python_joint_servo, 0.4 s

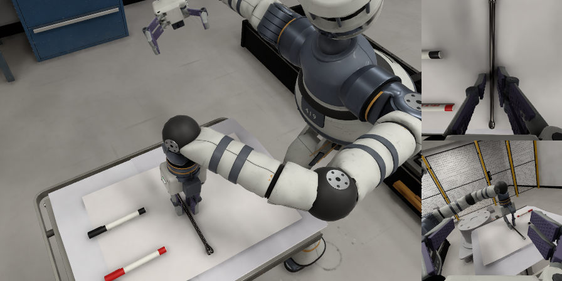R joints 149 95 76 120 -13 -52 135, 361 -204 1047, 28 96 -7, 91 -29 -31, 120. L joints 120 18 95 76 92 96 -33, 504 71 810, 3 -1 -100, -100 2 -3, 20. Torso joints 355. Camera 673 486 1512, -33 -59 -74, -87 50 -1
right.servo_j([2.604, 1.654, 1.329, 2.087, -0.230, -0.902, 2.359])
right.gripper.move(0.120)
left.servo_j([2.100, 0.320, 1.660, 1.335, 1.597, 1.681, -0.570])
left.gripper.move(0.020)
torso.move(0.355)

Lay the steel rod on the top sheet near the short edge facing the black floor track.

right.servo_j([2.604, 1.654, 1.328, 2.087, -0.229, -0.903, 2.358])
left.servo_j([2.101, 0.316, 1.659, 1.331, 1.598, 1.684, -0.574])
left.gripper.move(0.006)
